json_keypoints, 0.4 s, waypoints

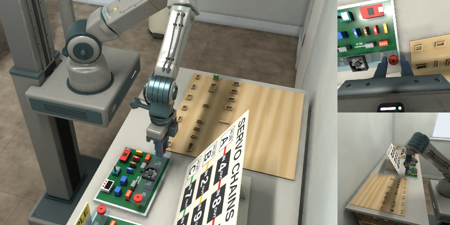R 395 -231 916, 0 0 -100, 12 99 0, 30. Base. Camera 652 -1046 1835, -21 71 -67, 96 28 0
{"arm": {"points": [394.9, -231.0, 1036.0, 392.1, -256.3, 916.0, 398.0, -206.5, 915.9]}, "base": [0.0, 0.0, 0.000]}

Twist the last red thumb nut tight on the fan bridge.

{"arm": {"points": [394.9, -230.9, 1035.8, 396.6, -256.4, 915.9, 393.8, -206.2, 915.7]}, "base": [-0.1, 0.0, -0.001]}
